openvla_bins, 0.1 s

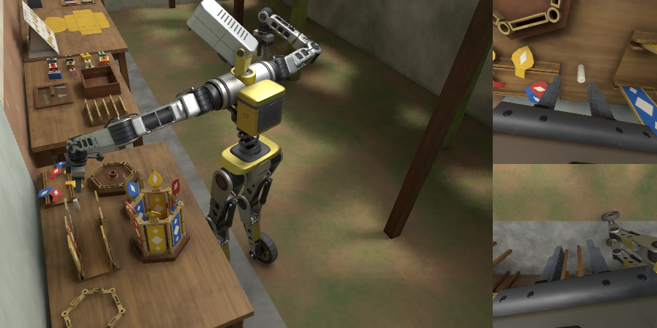R 82 -573 2032, -5 77 63, 63 52 -58, 39. L -694 90 1598, -22 79 56, 31 61 -73, 45. Base. Camera 1233, 5 -77 -63

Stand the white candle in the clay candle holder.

128 128 128 128 128 128 90 125 133 125 128 121 124 104 128 128 128
